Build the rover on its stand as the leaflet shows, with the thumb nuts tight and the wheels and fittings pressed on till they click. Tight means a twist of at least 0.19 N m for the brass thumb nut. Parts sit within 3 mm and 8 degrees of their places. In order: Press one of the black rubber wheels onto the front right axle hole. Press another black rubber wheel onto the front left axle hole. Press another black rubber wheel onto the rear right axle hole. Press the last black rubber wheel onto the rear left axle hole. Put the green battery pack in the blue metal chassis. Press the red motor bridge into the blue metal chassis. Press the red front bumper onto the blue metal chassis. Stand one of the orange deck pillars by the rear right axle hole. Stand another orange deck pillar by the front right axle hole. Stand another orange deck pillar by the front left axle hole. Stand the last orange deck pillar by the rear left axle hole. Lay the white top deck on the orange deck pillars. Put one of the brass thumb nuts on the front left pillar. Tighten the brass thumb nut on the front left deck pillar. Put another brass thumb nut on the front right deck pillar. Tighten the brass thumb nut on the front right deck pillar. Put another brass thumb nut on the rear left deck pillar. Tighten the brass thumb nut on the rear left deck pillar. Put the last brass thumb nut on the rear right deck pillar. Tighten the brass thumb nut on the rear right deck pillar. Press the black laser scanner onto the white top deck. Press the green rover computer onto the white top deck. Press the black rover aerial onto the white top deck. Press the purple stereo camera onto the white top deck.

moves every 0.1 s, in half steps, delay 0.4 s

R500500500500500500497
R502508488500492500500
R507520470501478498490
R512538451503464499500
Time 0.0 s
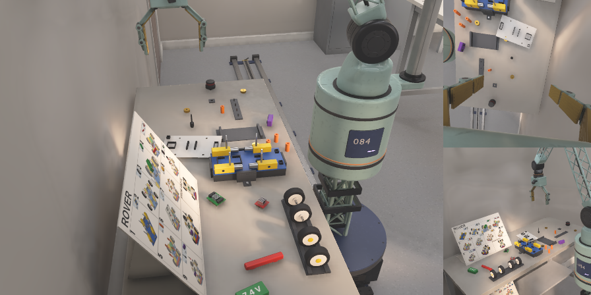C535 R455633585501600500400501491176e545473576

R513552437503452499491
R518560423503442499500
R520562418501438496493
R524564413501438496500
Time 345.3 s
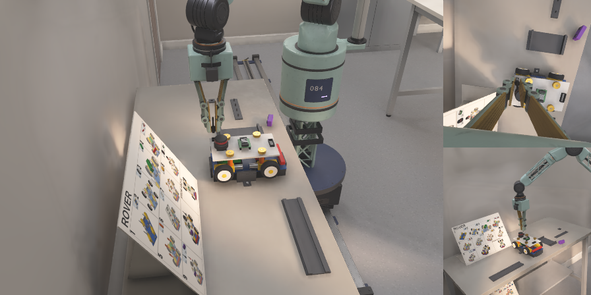C535 R489663512499600500600501510013e542516597

hold
hold
R500506500502498501500
R499510497
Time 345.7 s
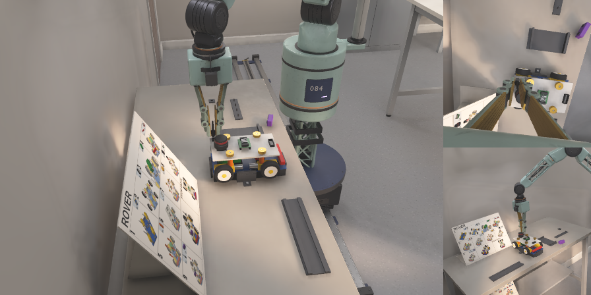C535 R488666512499600499600501509013e541517596

R501514498
R500514500
R500510500
hold
R500506500
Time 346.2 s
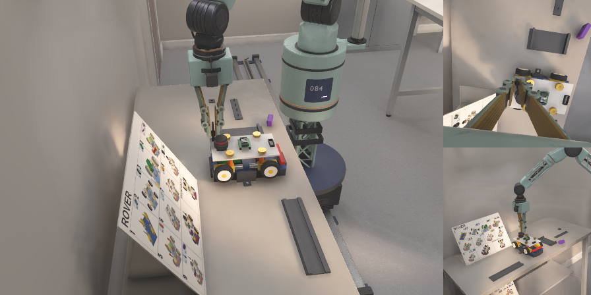C535 R488667512499600500600501510013e541518595

hold
hold
R500512500
R501518498
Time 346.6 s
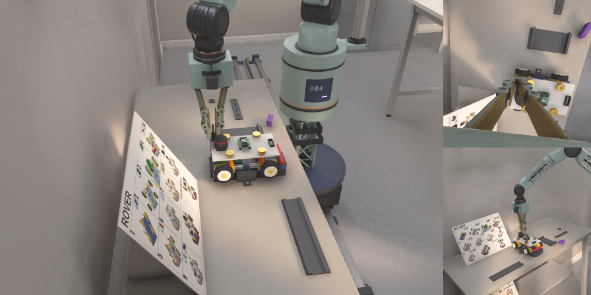C535 R488668512499600500600501510013e541518595

R501518498
hold
hold
R500508500
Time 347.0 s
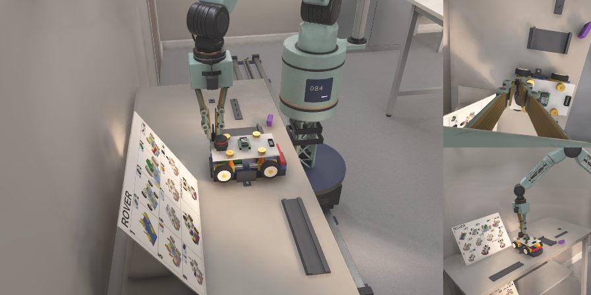C535 R488668512499600500600501510013e541518595

R500504500500500500515
R500502500500500500507
hold
hold
hold
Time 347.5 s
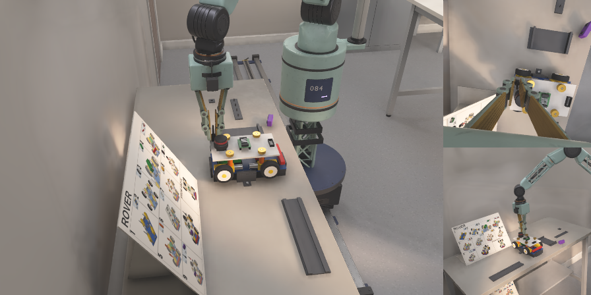C535 R489669512499600500600501510013e541519594

hold
R500476500
R501448503
R503418503
R508408507500496500507
